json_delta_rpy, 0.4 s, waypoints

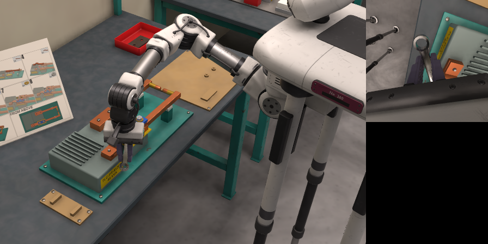R 468 441 988, -1 0 -100, 76 64 -1, 17. Base. Camera -383 1175 2044, 51 -59 -63, -73 -68 5

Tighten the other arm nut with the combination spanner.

{"arm": {"position": {"x": 10.2, "y": 8.0, "z": 2.0}, "rotation": {"roll": 1.0, "pitch": -0.3, "yaw": -3.7}, "grip": 0.09}, "base": {"forward": 0.5, "left": -0.1, "turn_left": 0.0}}
